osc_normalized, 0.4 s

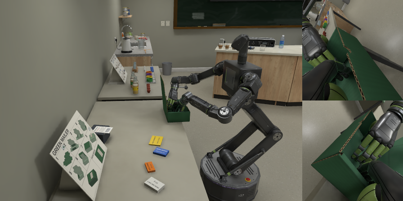R 524 -126 824, 34 -8 -94, 6 100 -7, 67, tips 15 6 124, 20 89 125, 4 88 125, -12 88 122, -28 90 109. L 504 18 816, 32 -5 -95, 5 100 -3, 90, tips 12 7 124, 20 -98 126, 4 -98 125, -13 -99 122, -27 -97 106. Base. Camera 895 1636 1610, -11 -92 -38, -99 12 -1

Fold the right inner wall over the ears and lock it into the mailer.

[0.004, 0.005, -0.007, 0.026, -0.003, 0.007, -0.24, 0.000, 0.031, 0.000, 0.000, 0.009, 0.000, 0.003, -0.024, -0.003, 0.000, -0.032, 0.000, 0.000, -0.033, -0.001, 0.000, 0.000, 0.000, 0.000, 0.000, 0.000, -0.56, 0.000, -0.006, 0.001, 0.000, 0.000, 0.000, 0.000, 0.000, 0.000, 0.000, 0.000, 0.000, 0.000, 0.000, 0.000, 0.000, 0.000, 0.000]
